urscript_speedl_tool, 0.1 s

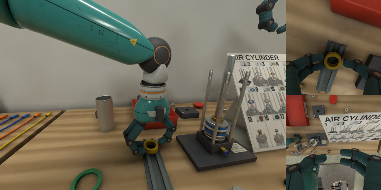R 324 -66 293, 0 100 0, 99 0 15, 29, tips 0 -24 129, 12 22 130, -12 22 130. L 22 224 242, 0 100 0, 93 0 36, 43, tips 0 30 129, 12 -29 130, -12 -29 130. Base. Head -9 17. Camera 240, 0 30 96, 100 0 0

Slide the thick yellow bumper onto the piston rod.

speedl(in_tool([0.000, 0.000, 0.000, 0.00, 0.00, 0.00]), a=5) # right
rq_move(197) # right
set_thumb([0.000, 0.000, 0.000]) # right
set_index([0.000, 0.000, 0.000]) # right
set_middle([0.000, 0.000, 0.000]) # right
speedl(in_tool([-0.006, 0.001, -0.035, 0.00, 0.00, 0.00]), a=5) # left
rq_move(169) # left
set_thumb([0.000, 0.000, 0.000]) # left
set_index([0.000, 0.000, 0.000]) # left
set_middle([0.000, 0.000, 0.000]) # left
set_base([0.000, 0.000, 0.00])
set_head([0.00, 0.00])
